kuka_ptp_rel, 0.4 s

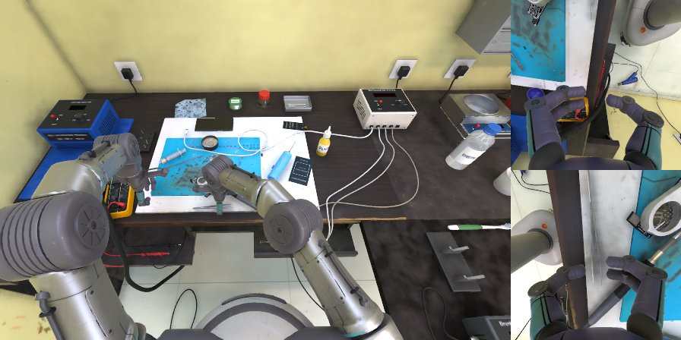R joints 107 -23 44 41 -34 -67 43, 388 98 26, 2 11 -99, 100 7 3, 20, tips 0 -16 84, 8 15 85, -8 15 85. L joints 151 8 -8 90 -3 -60 -5, 360 258 131, 1 0 -100, -100 -8 -1, 20, tips 0 16 84, 8 -15 85, -8 -15 85. Torso joints 175. Camera 54 -1 645, 59 -1 -80, -2 -100 0

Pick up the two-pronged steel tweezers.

R: PTP_REL {A1 -4.84, A2 -0.04, A3 3.62, A4 -2.84, A5 -6.74, A6 -0.54, A7 1.33}
R: GRIP(20.0)
L: PTP_REL {A1 0.01, A2 -0.01, A3 0.01, A4 -0.17, A5 0.00, A6 -0.19, A7 0.00}
L: GRIP(19.8)
